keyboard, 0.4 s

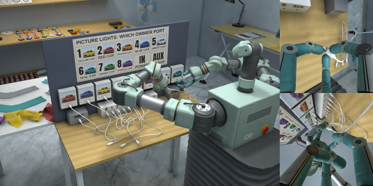R 226 714 1486, -89 45 -7, 26 37 -89, 31, tips 0 29 103, 18 11 146, -18 10 146. L 153 762 1485, 34 76 55, 40 -65 65, 13, tips 0 16 132, 12 -7 132, -12 -8 132. Base. Camera 924, 0 47 88, 100 0 0

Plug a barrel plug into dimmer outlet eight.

L> a8 r3 i3 e5 l2 x3
